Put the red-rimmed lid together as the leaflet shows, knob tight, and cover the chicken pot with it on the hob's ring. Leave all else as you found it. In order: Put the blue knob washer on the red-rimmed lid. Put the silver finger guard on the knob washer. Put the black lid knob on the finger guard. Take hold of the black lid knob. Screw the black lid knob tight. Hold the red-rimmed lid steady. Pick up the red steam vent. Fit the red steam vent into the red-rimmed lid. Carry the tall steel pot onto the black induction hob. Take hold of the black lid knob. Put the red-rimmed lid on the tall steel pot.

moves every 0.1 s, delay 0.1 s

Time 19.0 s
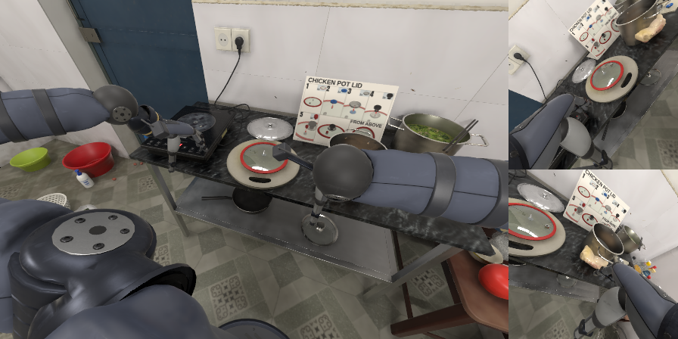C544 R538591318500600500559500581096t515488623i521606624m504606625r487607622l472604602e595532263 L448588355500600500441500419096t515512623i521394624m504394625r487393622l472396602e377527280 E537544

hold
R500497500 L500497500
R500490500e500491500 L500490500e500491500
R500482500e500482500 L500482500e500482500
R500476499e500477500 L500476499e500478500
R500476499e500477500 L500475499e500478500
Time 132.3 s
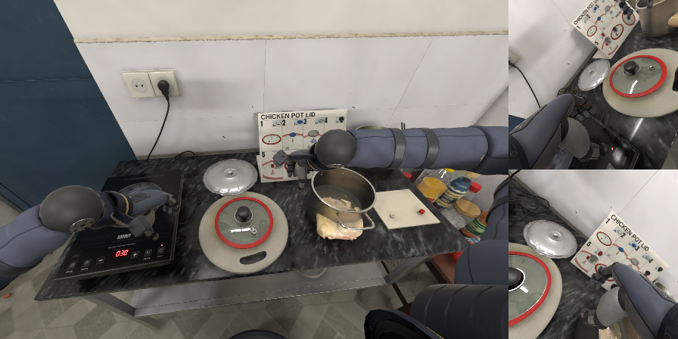C543 R533600350500600500486500599046t515516625i524577625m506578625r490541566l478539559e616546299 L434607316500600500474500403060t515491625i521416626m504415625r488415622l473413609e369580240 E482543

R554496503500507499500 L475485497500482500500
R555498503500507499500 L477487497500482500500
R555500503500506500500 L480488498500482501500
R555501503500506500500 L483489498499483501500
R556502503500506500500e510516461 L486491498499483500500e499493503
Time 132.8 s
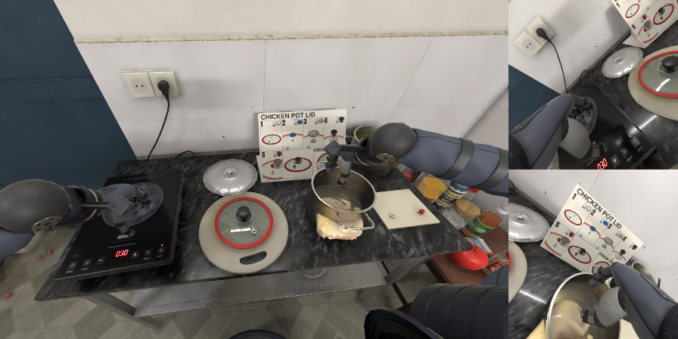C543 R562599352499600500497500600046t515516625i524577625m506578625r490541566l478539559e628554275 L422600315500600500507500400060t515491625i521416626m504415625r488415622l473413609e367576238 E482543

R555503503500506500500e507516464 L487493498500486500500
R554503502500506499500e505514468 L489493498500492500500
R555505501500506499500e503511471 L492495498
R556508501500507500500e502511472 L495498499
R556512499500507500500e500510476
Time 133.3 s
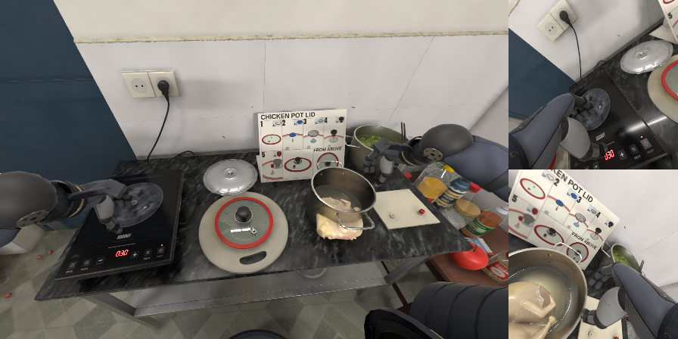C543 R592601353500600500509500600046t515516625i524577625m506578625r490541566l478539559e631562258 L416596314501600500524500403060t515491625i521416626m504415625r488415622l473413609e366574237 E482543

R554517496500506499500
R552521493500506499500
R549524491500506500500
R546526491500506500500e498508484
R543526491501506499500
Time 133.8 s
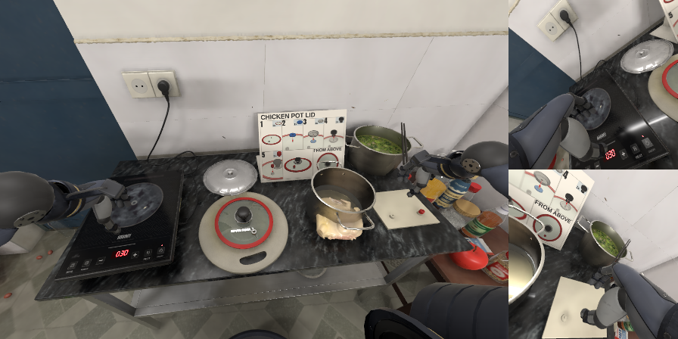C543 R620612351499600500520500598046t515516625i524577625m506578625r490541566l478539559e630565247 L416596314500600500523500403060t515491625i521416626m504415625r488415622l473413609e366574237 E482543

R539525492501506499500
R534523493500507500500
R527521494500506500500
R518519496500504500500 L500500500
R511514498500503499500
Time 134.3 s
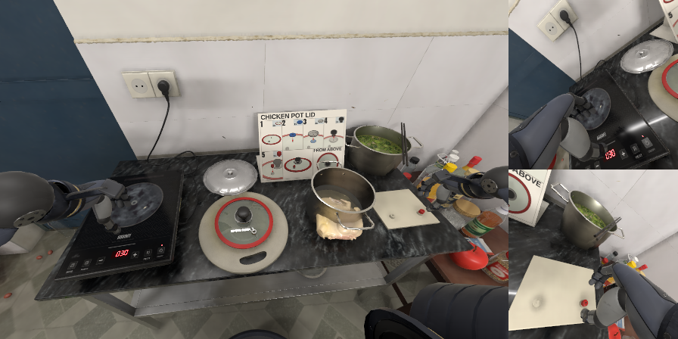C543 R637623347500600500530500595046t515516625i524577625m506578625r490541566l478539559e630566244 L416596314500600500523500403060t515491625i521416626m504415625r488415622l473413609e366574237 E482543

R505507500
hold
hold
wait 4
R499499499
Re499504498
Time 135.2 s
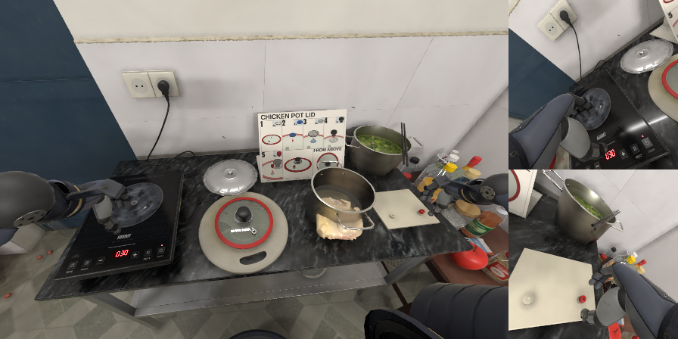C543 R640627347500600500532500595046t515516625i524577625m506578625r490541566l478539559e630566244 L416596314500600500523500403060t515491625i521416626m504415625r488415622l473413609e366574237 E482543

hold
hold
R501506501t500504500i500497501m500496500
R501511502t500505500i500496501m500495500
R501513501t500505500i500495500m500495500
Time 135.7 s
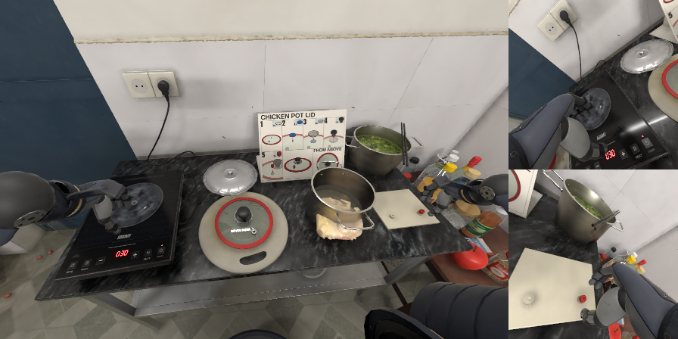C543 R640628347500600500532500595045t515517625i524577625m506577626r490541566l478539559e630567244 L416596314500600500523500403060t515491625i521416626m504415625r488415622l473413609e366574237 E482543

R500514500t500505500i500494500m500495500
R500512500t500505500m500495500
R500509500t500503499m500498499
R500505500t501510498i499494499m500495499r500500498l501500499
Rt500501500i500499500m500499500r500499500l501500500
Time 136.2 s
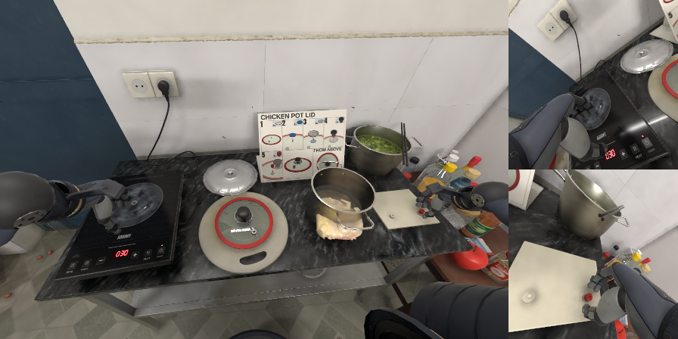C543 R640635347500600500532500595029t515525624i524569626m506569625r490541566l478539559e630567246 L416596314500600500523500403060t515491625i521416626m504415625r488415622l473413609e366574237 E482543

hold
Rr500500501
Ri500501500
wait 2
Rt500506500i500494500m500495500
hold
Ri500494500m500495500
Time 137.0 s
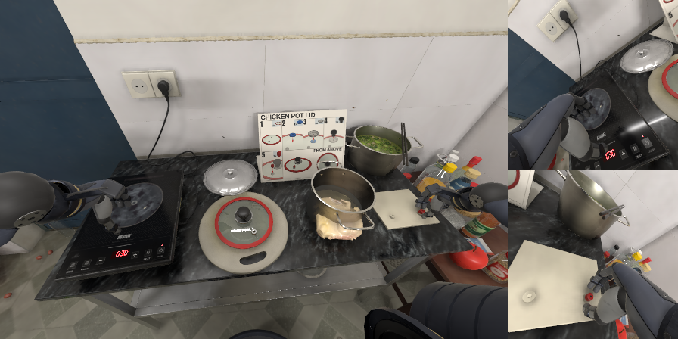C543 R640635347500600500532500595023t515528625i524565626m506566625r490540566l479539559e630567246 L416596314500600500523500403060t515491625i521416626m504415625r488415622l473413609e366574237 E482543

Rt500505500i500494500m500495500
Rt500504500i500494500m500495500
Rt500505500i500494500m500495500
Rt500501500i500493500m500495500
Ri500498499m500495500
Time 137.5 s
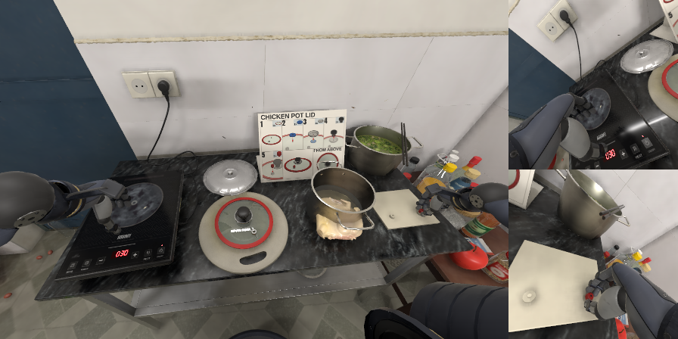C543 R640635347500600500532500595009t515533625i524558626m506558625r490540566l479539559e630567246 L416596314500600500523500403060t515491625i521416626m504415625r488415622l473413609e366574237 E482543

R501499500t500504499i499496499m500499500
R501496500t501513496i499495498m500497498r500500498l500500499
R500491500t502521493i498491497m499494496r500500497l500500497
R500485500t502518494e499503496
R500481500i497490496r500500497e499503495
